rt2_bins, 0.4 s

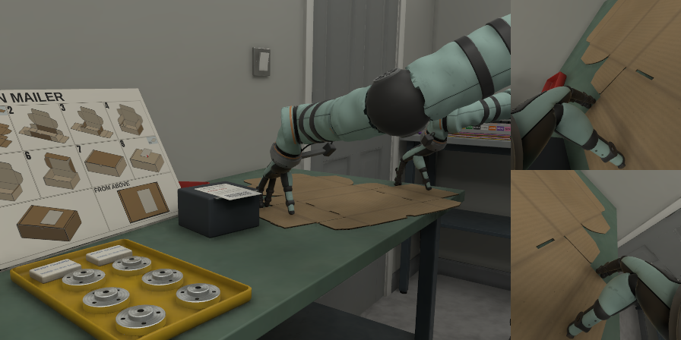R 466 -212 15, -6 2 -100, 94 -34 -6, 81, tips 13 -10 103, 18 89 104, 4 91 105. L 611 194 15, -6 3 -100, -94 33 6, 81, tips 13 10 103, 18 -90 104, 3 -91 105. Base. Camera 26 1016 276, 61 -77 -18, -79 -62 0

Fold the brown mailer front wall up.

0 109 125 128 129 127 151 0 128 128 128 128 128 128 128 128 128 81 134 128 128 129 147 0 128 128 128 128 128 128 128 128 128 128 128 128
